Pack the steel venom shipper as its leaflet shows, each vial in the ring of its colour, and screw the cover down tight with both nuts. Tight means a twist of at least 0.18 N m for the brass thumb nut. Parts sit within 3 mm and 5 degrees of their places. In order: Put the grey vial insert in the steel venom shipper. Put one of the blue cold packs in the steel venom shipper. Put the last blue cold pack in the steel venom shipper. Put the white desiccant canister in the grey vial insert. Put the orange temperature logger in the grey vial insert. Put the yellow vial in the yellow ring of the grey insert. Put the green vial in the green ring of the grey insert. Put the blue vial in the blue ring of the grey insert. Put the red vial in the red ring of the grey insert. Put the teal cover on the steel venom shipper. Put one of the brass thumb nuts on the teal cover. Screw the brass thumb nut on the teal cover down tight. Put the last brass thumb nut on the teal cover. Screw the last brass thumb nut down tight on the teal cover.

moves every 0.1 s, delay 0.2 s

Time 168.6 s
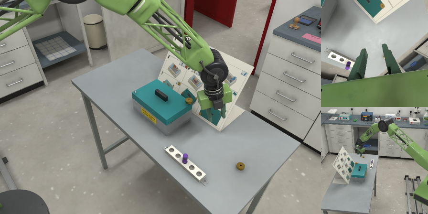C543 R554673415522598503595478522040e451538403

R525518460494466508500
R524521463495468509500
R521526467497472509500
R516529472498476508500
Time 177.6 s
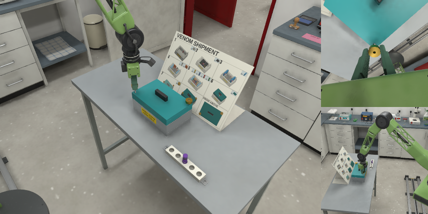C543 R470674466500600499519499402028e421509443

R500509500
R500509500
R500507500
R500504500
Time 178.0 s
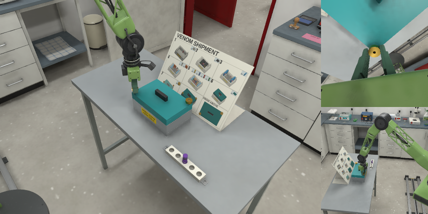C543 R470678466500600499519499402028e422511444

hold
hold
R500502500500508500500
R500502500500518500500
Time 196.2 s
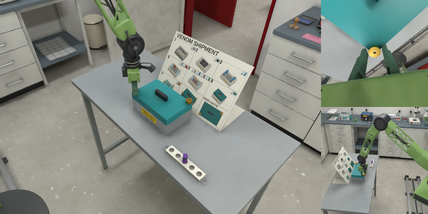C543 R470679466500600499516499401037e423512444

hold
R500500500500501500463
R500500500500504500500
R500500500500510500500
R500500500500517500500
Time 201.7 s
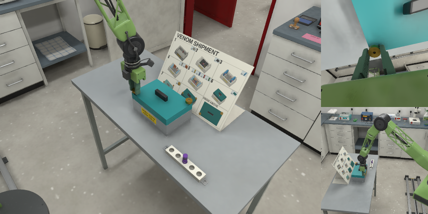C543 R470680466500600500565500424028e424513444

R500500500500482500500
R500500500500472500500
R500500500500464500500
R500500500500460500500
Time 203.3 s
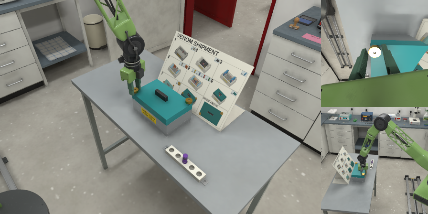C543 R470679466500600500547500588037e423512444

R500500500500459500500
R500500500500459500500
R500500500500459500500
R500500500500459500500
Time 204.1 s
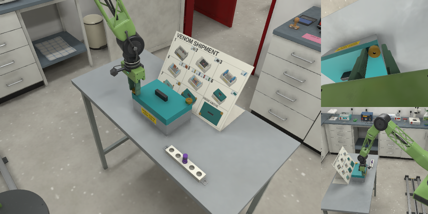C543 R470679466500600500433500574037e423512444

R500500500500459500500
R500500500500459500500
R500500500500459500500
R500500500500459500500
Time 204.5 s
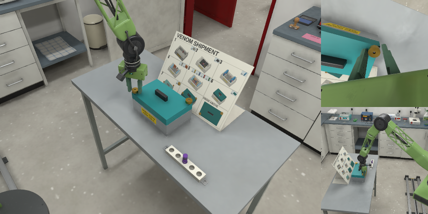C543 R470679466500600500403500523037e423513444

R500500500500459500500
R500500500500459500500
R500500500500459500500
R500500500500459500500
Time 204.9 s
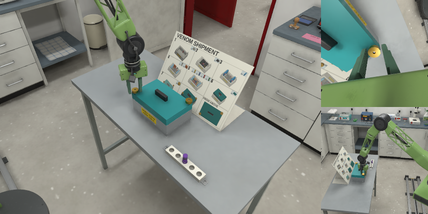C543 R470679466500600500407500463037e423512444

R500500500500459500500
R500500500500459500500
R500500500500460501500
R500500500500460501500
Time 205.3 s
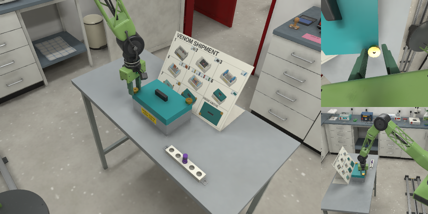C543 R470679466500600500445500416037e423512444

R500500500500462500500
R500500500500470500500
R500500500500481500500
R500500500500491500500
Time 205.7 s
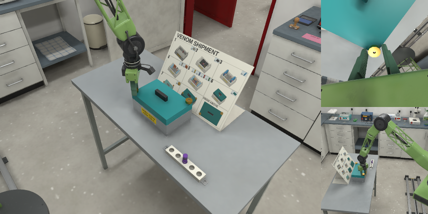C543 R470679466500600499501499400037e423513444

R500500500
hold
hold
hold
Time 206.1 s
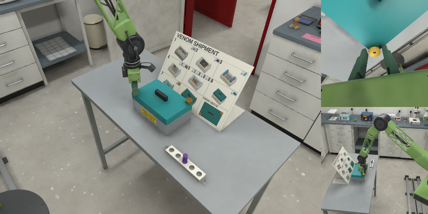C543 R470679466500600499519499402037e423513444

hold
hold
R500501499
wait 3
R500500501500501500463
R500500501500504500500
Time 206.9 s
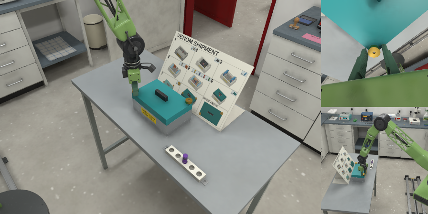C543 R470680465500600499519499402037e423513444

R500500500500510500500
R500500500500517500500
R500500500500528500500
R500500500500537500500
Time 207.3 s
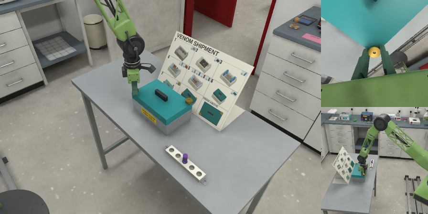C543 R470680466500600499508499400028e423513444

R500499500500540500500
R500499499500541499500
R500499499500541499500
R500499499500541500500
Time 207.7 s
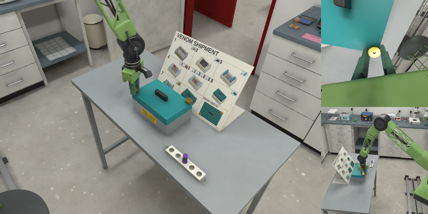C543 R470680466499600500456499410028e424513444

R500499499500541500500
R500499499500541500500
R500499499500541500500
R500499499500541500500
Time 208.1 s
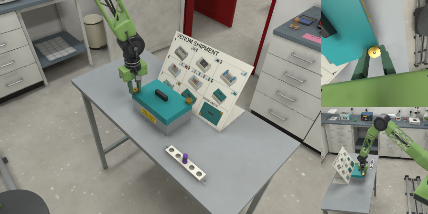C543 R470680466500600500413500451028e424513444

R500499499500541500500
R499499499500541500500
R499499499499541500500
R499499499499541500500
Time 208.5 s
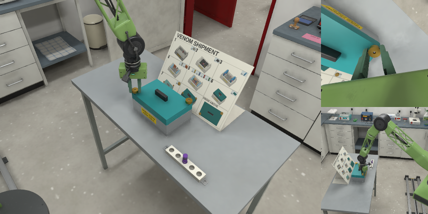C543 R470680466500600500401500510028e424513444

R499499499500541500500
R499499499500541500500
R499499499499541500500
R499499499499541500500
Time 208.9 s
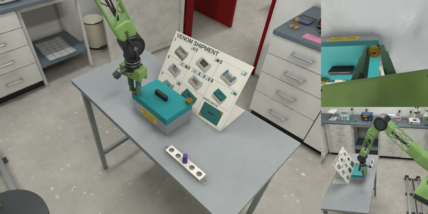C543 R470680466500600500430500571028e424513444

R499499499500541500500
R499499499500541500500
R499499499499541500500
R499499499499541500500
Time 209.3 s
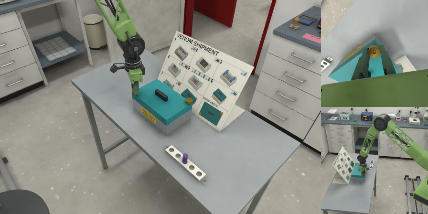C543 R470680466500600500483500599028e424513444

R499499500500541500500
R499499500500541500500
R499499500500541500500
R499499500500541500500
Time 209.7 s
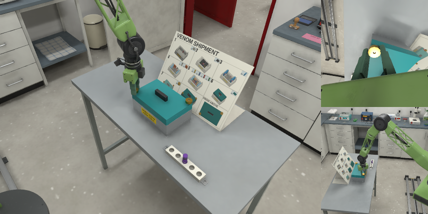C543 R470680466500600500536500593028e424513444

R499499500499541500500
R499499500499541500500
R499499500500541500500
R499499500500541500500
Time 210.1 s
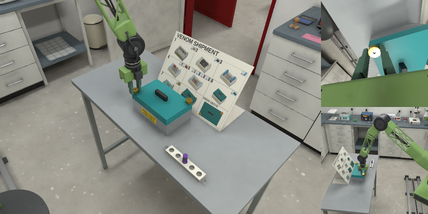C543 R470680466500600500583500556028e424513444

R499499500500541500500
R499499500500541500500
R499499500500540500500
R499499500500540500500
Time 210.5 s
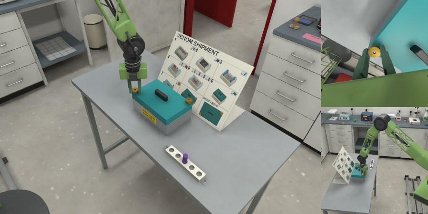C543 R470680466500600500600500498028e424513444

R500499500500541500500
R500499500499538500500
R500499500499530500500
R500499500500519499500
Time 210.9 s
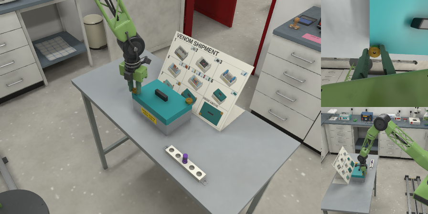C543 R470680466499600500582501442028e424513444

R500499500500509499500
hold
hold
hold
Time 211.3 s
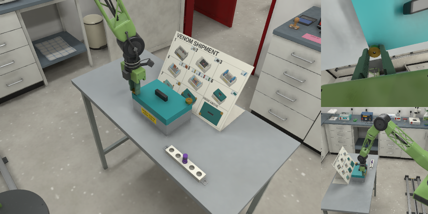C543 R470680466500600500565500424028e424513444

hold
R500498500
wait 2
R500498500500499500514
R500499500500496500509
R500499500500490500500
R500500500500483500500
R500500500500473500500
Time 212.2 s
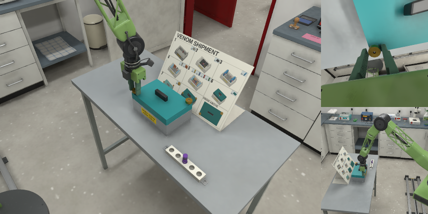C543 R470679466500600500568500427041e424513444

R500500500500464500500
R500500500500460500500
R500500500500460500500
R500500500500460500500
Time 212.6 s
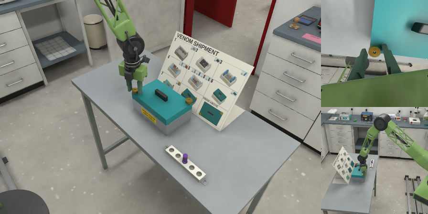C543 R470679466500600500593500463037e423513444

R500500500500459500500
R500500500500459500500
R500500500500460500500
R500500500500460500500
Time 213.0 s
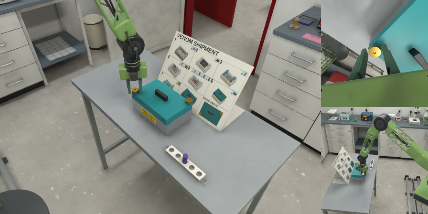C543 R470680466500600500597500523037e423513444

R500500500500459501500
R500500500500459501500
R500500500500460500500
R500500500500460500500
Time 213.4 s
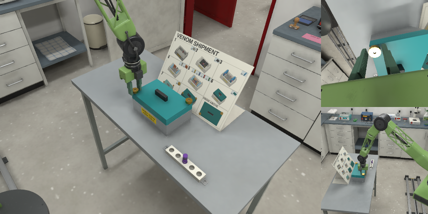C543 R470679466499600500561501579037e424513444

R500500500500460500500
R500500500500459500500
R500500500500459500500
R500500500500460500500
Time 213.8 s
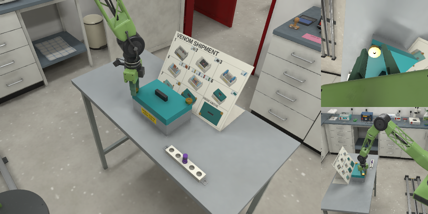C543 R470680466500600500514500599037e423513444

R500500500500460500500
R500500500500461500500
R500500500500469500500
R500500500500479500500
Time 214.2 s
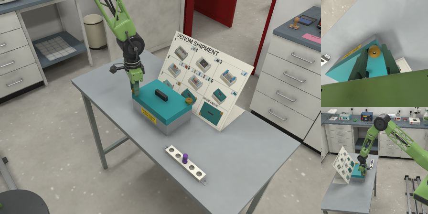C543 R470680466500600500455500589037e423513444

R500500500500489500500
hold
hold
hold
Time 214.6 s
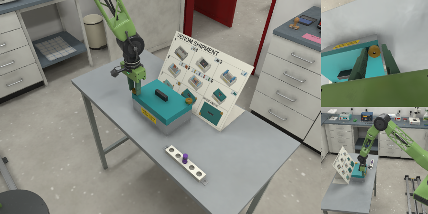C543 R470680466500600500433500574037e423513444

hold
hold
R500501500
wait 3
R500500500500500500463
hold
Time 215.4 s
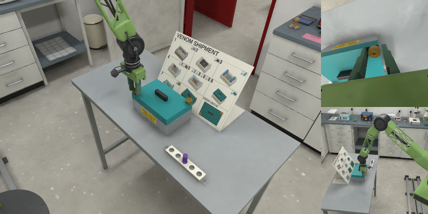C543 R470680466500600500433500574037e424513444

hold
hold
R500499500500502500500
R500499500500509500500
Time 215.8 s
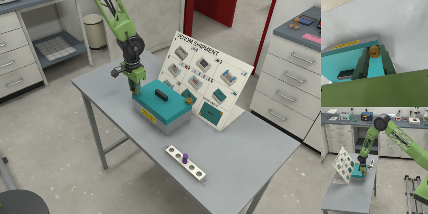C543 R470680466500600500433500574028e424513444

R500499500500518500500
R500499500500529500500
R500499500500537500500
R500499500500541500500
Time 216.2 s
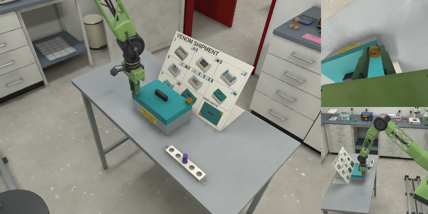C543 R470680466500600500448500586028e424513444

R500499500500542500500
R500499500500541500500
R500499500500541500500
R500499500500542500500
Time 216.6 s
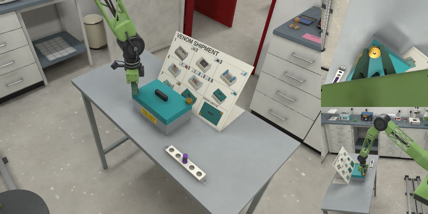C543 R470680466500600500506500600028e424513444

R500499500500542500500
R500499499500541500500
R500499499500541500500
R500499499499542500500
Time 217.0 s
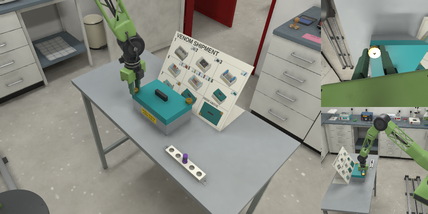C543 R470680466500600500563500578028e424513444

R500499499499542500500
R500499499500541500500
R500499499500541500500
R500499499499542500500
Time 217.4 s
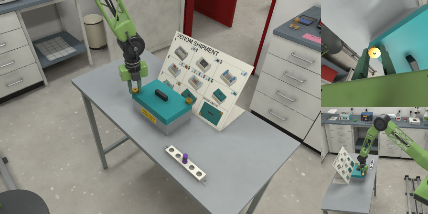C543 R470680466500600500596500527028e424513444

R500499499499542500500
R499499499500538500500
R499499499500530500500
R500499500500521500500
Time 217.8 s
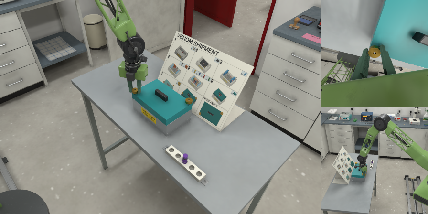C543 R470680466500600500595500467028e424513444

R500499501500511500500
hold
R500499500
hold
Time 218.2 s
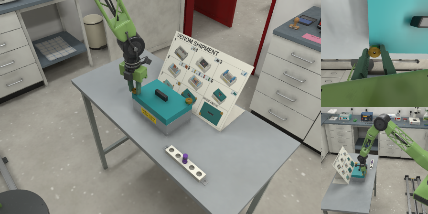C543 R470680466500600500583500445029e424513444

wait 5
R500498500500500500515
R500498500500500500510
hold
hold
hold
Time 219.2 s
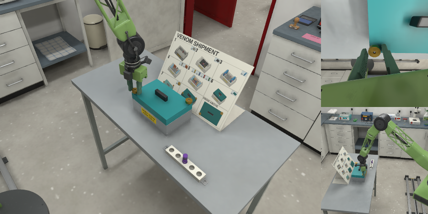C543 R470679466500600500583500445039e424513444

R499499500
R500495500
R500488500
R500478500
R500466501500500498500
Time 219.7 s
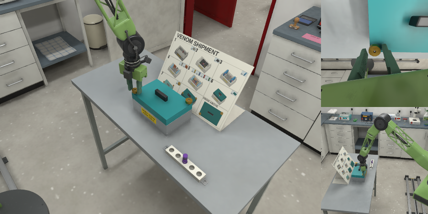C543 R470678466500600500583500445039e423512444

R501454501501500496500
R501443501502500495500
R503438501503500493500
R503436501504500492500
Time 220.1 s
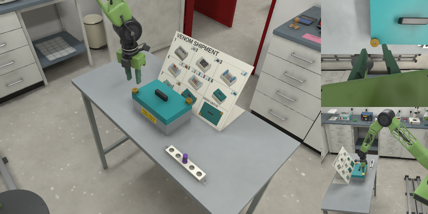C543 R470662466504600501583498445039e415502441

R502441501504500492500
R502453501503500494500
R502468501502500496500
R502484501501500497500
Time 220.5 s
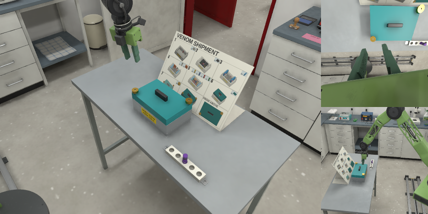C543 R471634467516599507583491444039e396481432

R501494500
hold
hold
hold
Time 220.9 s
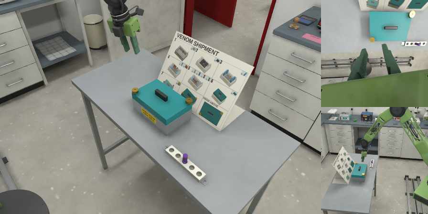C543 R472629467518598508582489444039e393478430

hold
hold
R500501500
hold
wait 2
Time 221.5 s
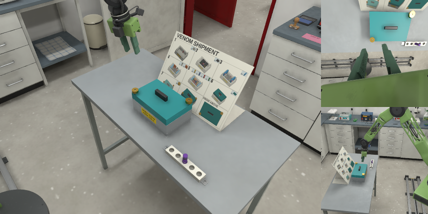C543 R472630467518598508582489444039e393478430

R500500500500500500540
R500500500500500500540
R500500500500500500540
R500500500500500500540
R500500500500500500540
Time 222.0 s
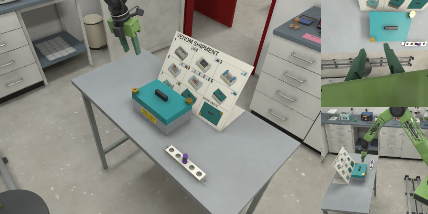C543 R472630467518598508582489444054e393479431

R500500500500500500529
hold
hold
hold
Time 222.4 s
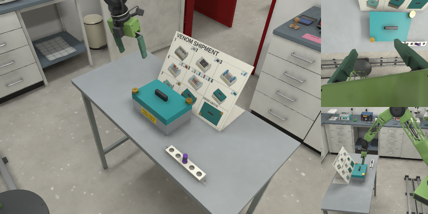C543 R472630467518598508582489444104e393479431

hold
hold
hold
hold
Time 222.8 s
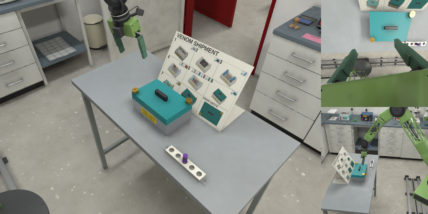C543 R472630467518598508582489444104e393479431

hold
hold
hold
hold
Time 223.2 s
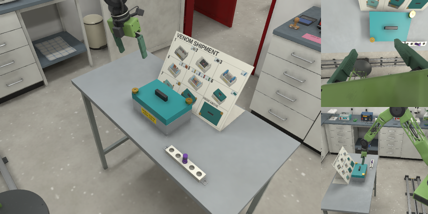C543 R472630467518598508582489444104e393479431

done
